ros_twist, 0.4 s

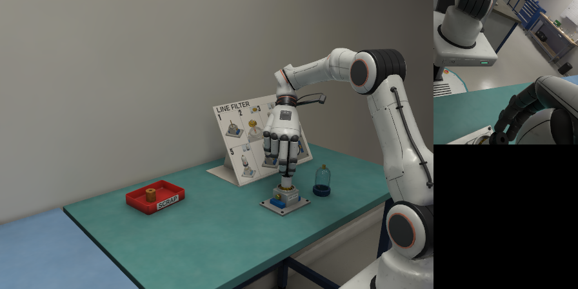R 524 -118 127, -1 3 -100, -59 81 3, 18, tips 21 46 176, 34 86 177, 8 85 177, -14 61 79, -31 60 72. Base. Camera -217 821 614, 71 -62 -33, -66 -76 0

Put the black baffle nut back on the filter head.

twist: {linear: {x: 0.001, y: 0.002, z: 0.002}, angular: {x: -0.02, y: -0.02, z: 1.20}}
gripper: {position: 0.028}
thumb: {thumb_x: 0.000, thumb_y: -0.016, thumb_z: 0.001}
index: {index_x: 0.000, index_y: 0.015, index_z: 0.000}
middle: {middle_x: 0.000, middle_y: 0.015, middle_z: 0.002}
ring: {ring_x: 0.001, ring_y: -0.001, ring_z: 0.003}
little: {little_x: -0.003, little_y: 0.000, little_z: 0.001}
cmd_vel: {linear: {x: 0.000, y: 0.000}, angular: {z: 0.000}}
